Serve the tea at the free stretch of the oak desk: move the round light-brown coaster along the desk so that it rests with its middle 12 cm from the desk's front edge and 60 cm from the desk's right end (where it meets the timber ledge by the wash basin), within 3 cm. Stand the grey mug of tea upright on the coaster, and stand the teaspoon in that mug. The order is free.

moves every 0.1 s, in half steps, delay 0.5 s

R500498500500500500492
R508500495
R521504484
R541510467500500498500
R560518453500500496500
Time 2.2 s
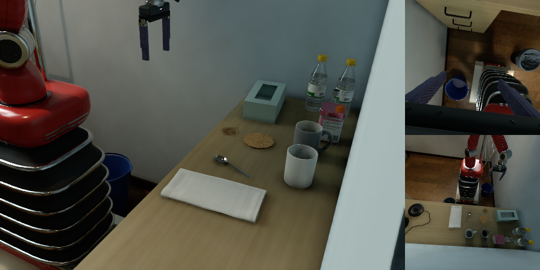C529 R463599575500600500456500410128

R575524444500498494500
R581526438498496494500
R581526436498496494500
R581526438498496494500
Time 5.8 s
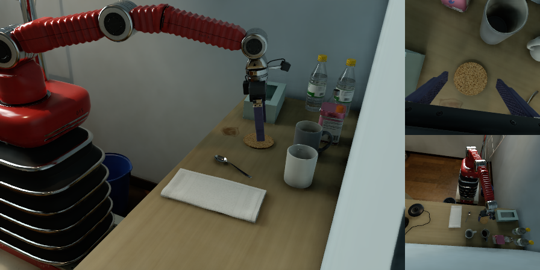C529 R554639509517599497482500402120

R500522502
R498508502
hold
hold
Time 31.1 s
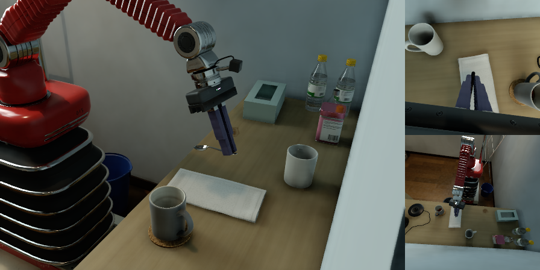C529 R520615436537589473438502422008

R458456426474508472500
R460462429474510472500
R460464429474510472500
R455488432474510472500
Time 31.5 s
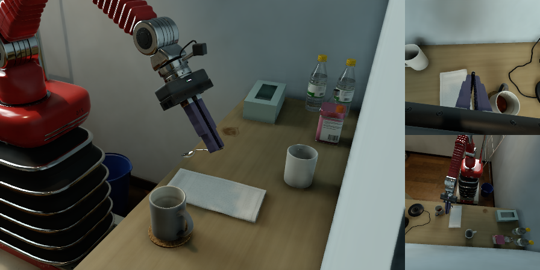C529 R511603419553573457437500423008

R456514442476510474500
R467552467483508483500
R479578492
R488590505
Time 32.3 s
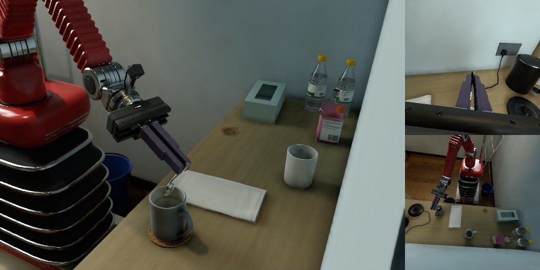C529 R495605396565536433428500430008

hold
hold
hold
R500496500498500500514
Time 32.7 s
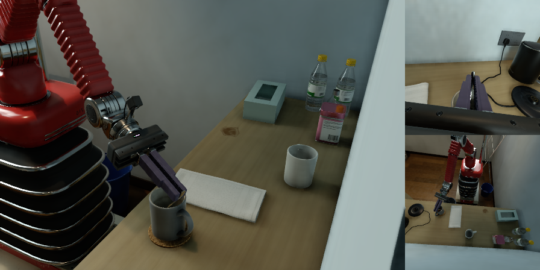C529 R494619397565536433428500430008

hold
hold
hold
hold
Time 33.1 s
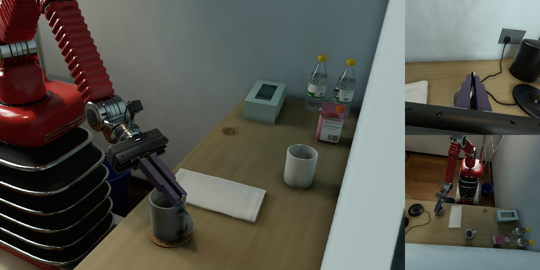C529 R494620397565536433428500430008

hold
R496494504
R487488511
R476478522500500500540
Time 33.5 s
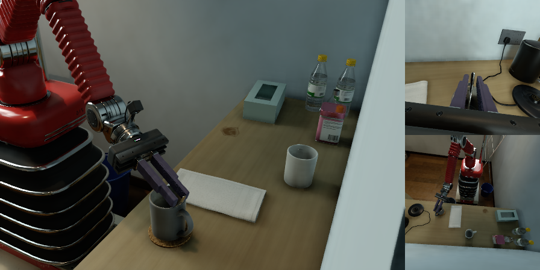C529 R494620397565536433428500430022

R465470537500500500540
R456462547500500500540
R450458552500500500540
R448456552500500500540
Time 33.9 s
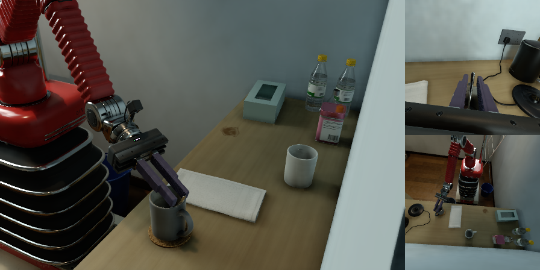C529 R493619398565536433428500430022

R450458550502500500540
R456464545502500500540
R467472533500500500539
R478482520
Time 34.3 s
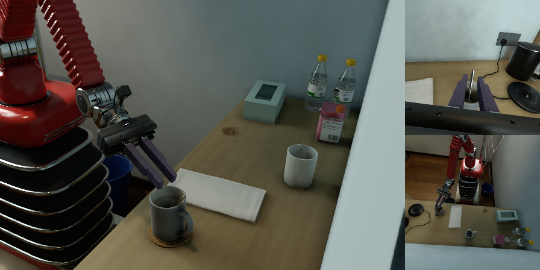C529 R484612407565536433428500430033

R489490509
hold
hold
R500496500
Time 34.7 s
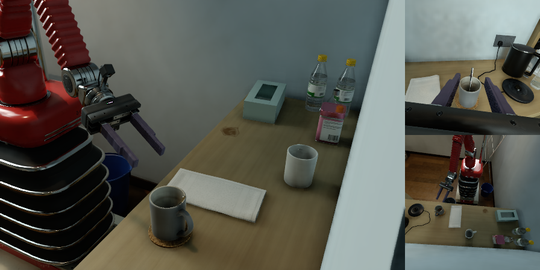C529 R475605416565536433428500430069

hold
hold
hold
hold
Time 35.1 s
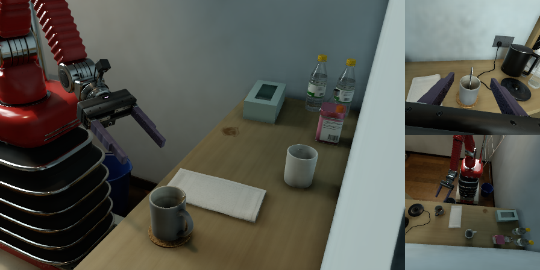C529 R474604418565536433428500430090

hold
hold
hold
hold
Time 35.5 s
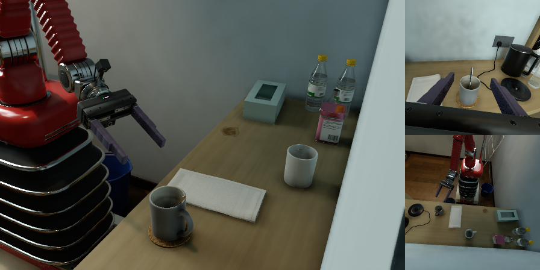C529 R474604418565536433428500430090

hold
hold
hold
hold
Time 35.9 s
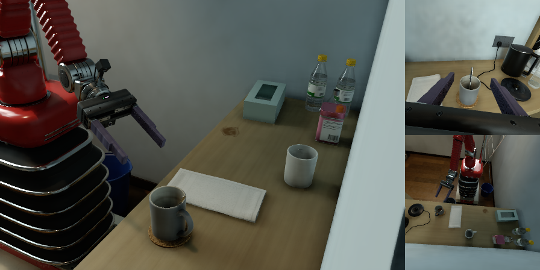C529 R474604418565536433428500430090

hold
hold
hold
hold
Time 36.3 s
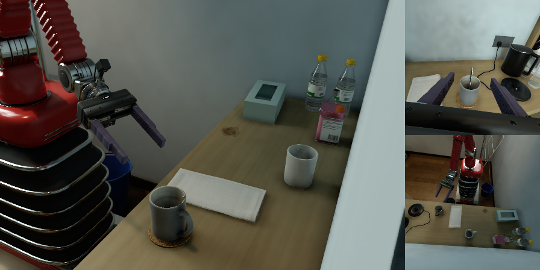C529 R474604418565536433428500430090

hold
hold
hold
hold
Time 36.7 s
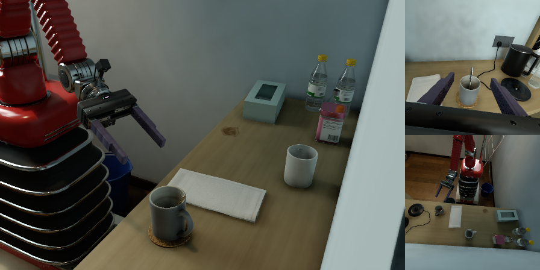C529 R474604418565536433428500430090

done
